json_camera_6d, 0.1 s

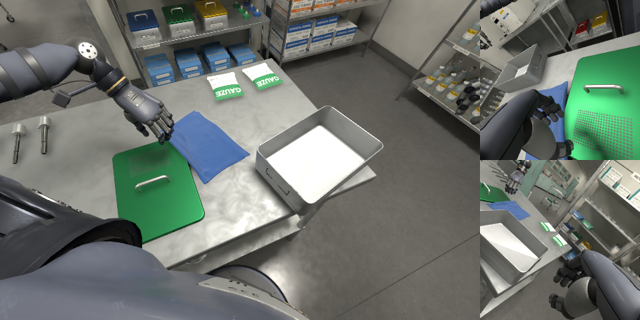R 486 -98 443, -20 39 90, -72 -68 14, 18, tips 15 30 124, 21 63 126, 4 64 125, -13 64 121, -27 66 109. L -237 -66 578, -1 53 85, -91 -35 21, 40, tips 15 -20 125, 21 -75 126, 4 -74 125, -13 -75 122, -27 -77 109. Camera 535, 0 -55 -83
{"right": {"position": [0.486, -0.098, 0.443], "rotation": [-0.668, 0.617, -0.416, -0.718, -0.682, 0.142], "gripper": 0.018, "thumb": [0.015, 0.030, 0.124], "index": [0.021, 0.063, 0.126], "middle": [0.004, 0.064, 0.125], "ring": [-0.013, 0.064, 0.121], "little": [-0.027, 0.066, 0.109]}, "left": {"position": [-0.237, -0.066, 0.578], "rotation": [-0.414, 0.770, -0.485, -0.910, -0.355, 0.213], "gripper": 0.040, "thumb": [0.015, -0.020, 0.125], "index": [0.021, -0.075, 0.126], "middle": [0.004, -0.074, 0.125], "ring": [-0.013, -0.075, 0.122], "little": [-0.027, -0.077, 0.109]}}

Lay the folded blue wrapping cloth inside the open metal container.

{"right": {"position": [0.487, -0.098, 0.442], "rotation": [-0.669, 0.616, -0.416, -0.717, -0.682, 0.142], "gripper": 0.019, "thumb": [0.015, 0.030, 0.125], "index": [0.021, 0.063, 0.126], "middle": [0.004, 0.064, 0.125], "ring": [-0.013, 0.064, 0.122], "little": [-0.027, 0.066, 0.109]}, "left": {"position": [-0.215, -0.057, 0.581], "rotation": [-0.441, 0.752, -0.491, -0.897, -0.347, 0.274], "gripper": 0.040, "thumb": [0.015, -0.019, 0.125], "index": [0.021, -0.075, 0.126], "middle": [0.004, -0.074, 0.125], "ring": [-0.013, -0.074, 0.122], "little": [-0.027, -0.076, 0.109]}}
